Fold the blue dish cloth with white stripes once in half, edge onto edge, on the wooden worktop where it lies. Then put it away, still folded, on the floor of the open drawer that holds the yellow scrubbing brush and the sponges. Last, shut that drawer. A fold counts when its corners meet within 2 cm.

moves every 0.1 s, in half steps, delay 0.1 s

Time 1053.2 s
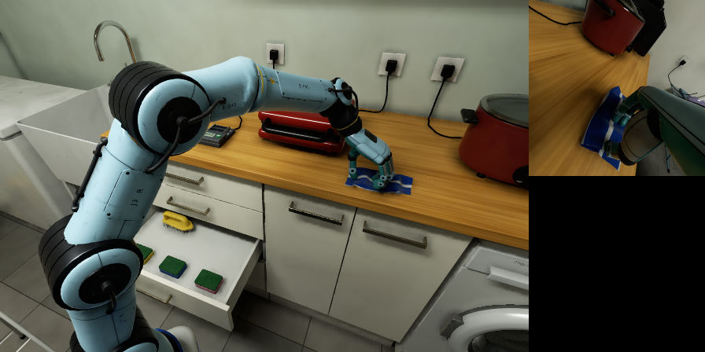C539 R570625405500600500594500467041t518526648i525585649m505586649r485586645l467589630e463541340

Rt500499501i500503500
Rt500499501
Ri500502500
Ri500501500
Rt500503500i500497500m500497500r500497500l500499500
R500504500t500506500i500495500m500494500r500494500l500496500
Ri500495500
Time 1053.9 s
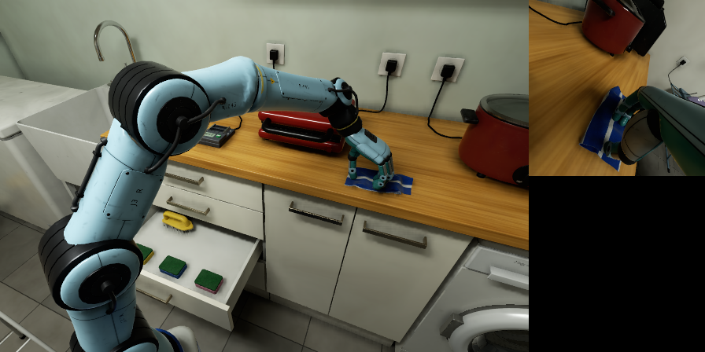C539 R570625405500600500594500467040t518527648i525585649m505584649r485585645l467589630e463541340

R500506500t500506500i500495500m500494500r500494500l500496500
Rt500506500i500495500m500494500r500494500l500495500
Rt500506500i500495500m500494500r500494500l500495500
Rt500506500i500494500m500494500r500494500l500495500
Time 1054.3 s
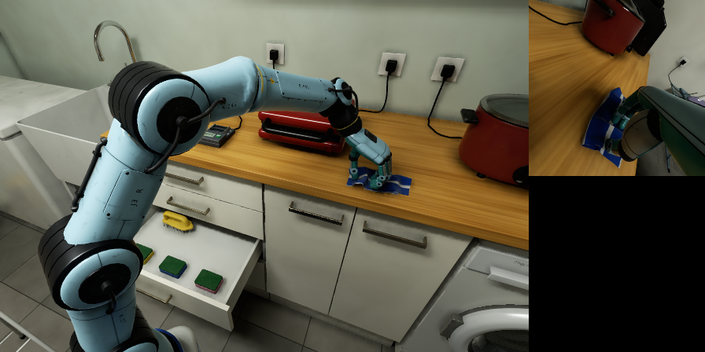C539 R570625406500600500594500467027t517533649i525579649m505576649r485576645l467582630e463541340

Rt500506500i500494500m500494500r500494500l500494500
Rt501507500i500494500m500494500r500494500l500494500
Rt501507500i500494500m500494500r500494500l500494500
Rt501507499i500494500m500494500r500494500l500494500
